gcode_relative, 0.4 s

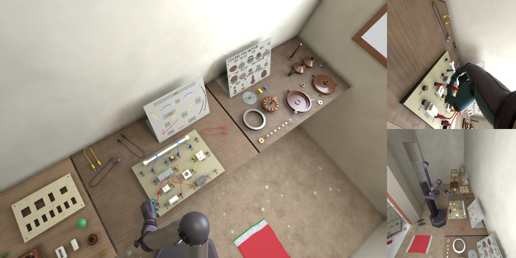R 463 83 121, 30 -52 -80, 91 42 7, 1, tips 19 34 107, 20 54 109, 6 45 62, -11 43 56, -22 42 51. Base. Camera 355 14 1323, 35 -20 -91, -31 -95 9

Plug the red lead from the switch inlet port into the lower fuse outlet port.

G91 G1 X-4.7 Y-41.1 Z-10.9 A-12.2 B-6.7 C2.6 S0.6
M100 (thumb) 0.0 0.9 -0.9
M100 (index) 0.0 -1.0 -0.4
M100 (middle) 0.0 0.0 1.1
